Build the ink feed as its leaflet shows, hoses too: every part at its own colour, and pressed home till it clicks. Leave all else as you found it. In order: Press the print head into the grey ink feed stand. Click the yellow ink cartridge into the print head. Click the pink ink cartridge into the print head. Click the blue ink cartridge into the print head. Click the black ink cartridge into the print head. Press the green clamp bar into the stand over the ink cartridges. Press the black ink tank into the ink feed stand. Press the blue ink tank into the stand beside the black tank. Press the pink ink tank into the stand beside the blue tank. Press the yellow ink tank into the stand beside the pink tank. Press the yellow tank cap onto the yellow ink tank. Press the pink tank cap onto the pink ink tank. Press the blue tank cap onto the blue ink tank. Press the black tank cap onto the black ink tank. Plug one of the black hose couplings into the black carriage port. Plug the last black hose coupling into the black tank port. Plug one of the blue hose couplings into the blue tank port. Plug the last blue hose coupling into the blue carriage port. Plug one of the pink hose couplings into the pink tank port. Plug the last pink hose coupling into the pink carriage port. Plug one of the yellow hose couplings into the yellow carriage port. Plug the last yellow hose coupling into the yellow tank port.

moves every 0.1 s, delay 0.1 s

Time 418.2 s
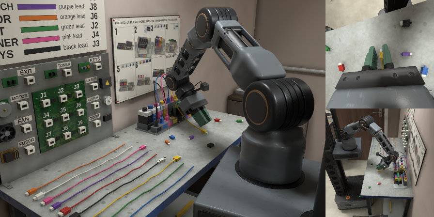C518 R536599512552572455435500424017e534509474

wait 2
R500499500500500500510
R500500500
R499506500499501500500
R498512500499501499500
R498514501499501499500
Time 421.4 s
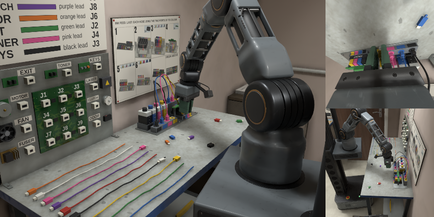C518 R516593529486599510439499421011e542491462

R481499515515498520500
R484501513514499518500
R488507511510499514500
R493514508506499509500
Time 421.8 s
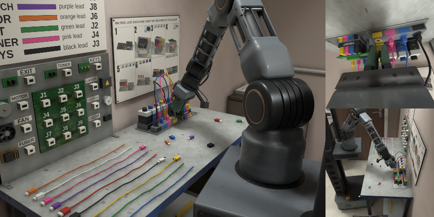C518 R509593535460587529441500420011e545491462

R496513505
R499507501502500502500
R501503499
R501501500500500500500
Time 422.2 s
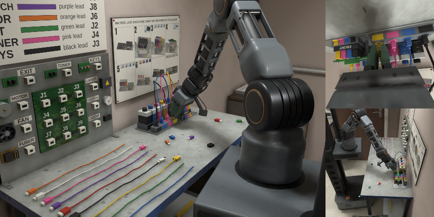C518 R507597537455583533441500419011e545494465

hold
hold
R499502499503500504500
R499504500506500508500
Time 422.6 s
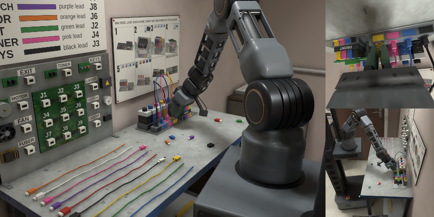C518 R507597537454583533441500419011e545494465

R500504501505500507500
R500502501
R500501500501500501500
hold
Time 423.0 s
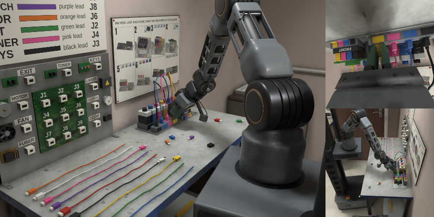C518 R507599537448577538441500419011e546495466

hold
hold
R501501500500500501500
R502503499
R502506499501500501500
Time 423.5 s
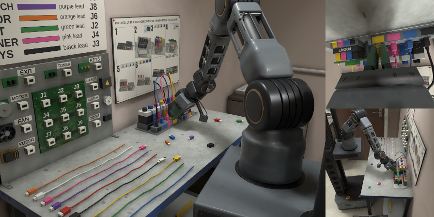C518 R507599537448576538441500419011e546495466

R500508499
R500510500
R499512500
R499511500
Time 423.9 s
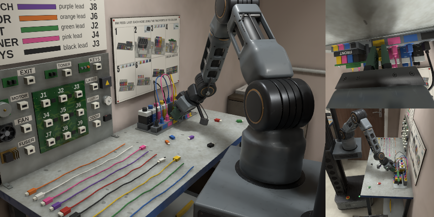C518 R508601537446575539441500419011e546496468

hold
R501503500
R501499500
hold
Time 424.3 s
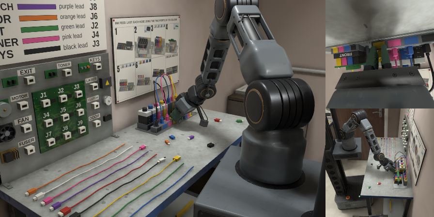C518 R508602537446575539441500419011e546497468

hold
hold
R501499499500500500515
R501499499500500500511
hold
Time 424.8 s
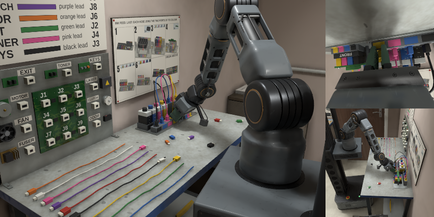C518 R508602537447575539441500419011e546497468

hold
hold
hold
R501498500
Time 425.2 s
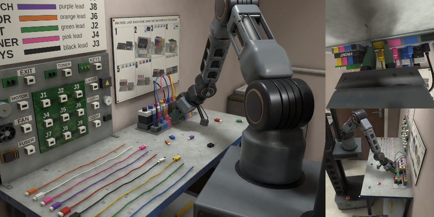C518 R508602537447575539441500419022e546497468

R508489495
R516479489
R519474485
R517476486
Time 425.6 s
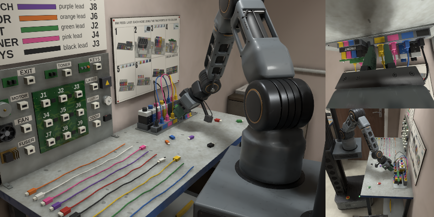C518 R513596534447575539441500419022e548493465

R510485491
hold
hold
hold
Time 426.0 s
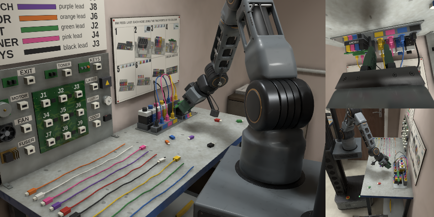C518 R516591531447575539441500419022e551487459

R503491498500500500540
R507480496500500500540
R512469492500500500540
R515462490500500500540
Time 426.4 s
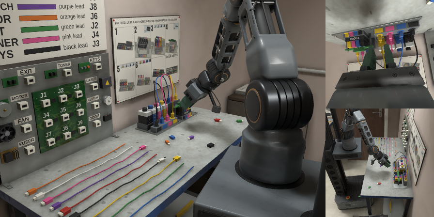C518 R518586530447575539441500419028e552485456

R516460490499500500538
R515463491
R511470493
R507477494
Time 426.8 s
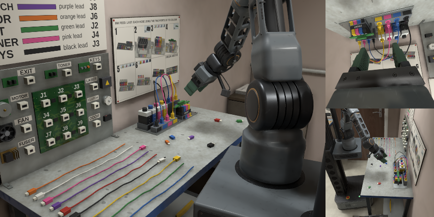C518 R524569526447576538441500419064e556477443

R504488497
R501496499
hold
hold
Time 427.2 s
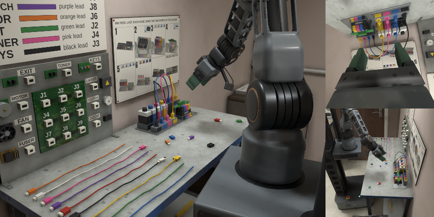C518 R526565524447576538441499419070e557475438

hold
hold
hold
hold
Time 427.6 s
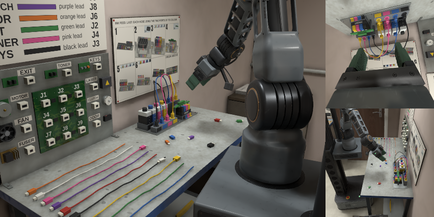C518 R526565524447576538441499419070e557475438

hold
hold
hold
hold
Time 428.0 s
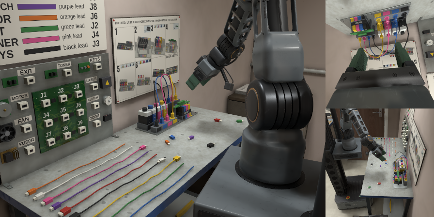C518 R526565524447576538441499419070e557475438

done
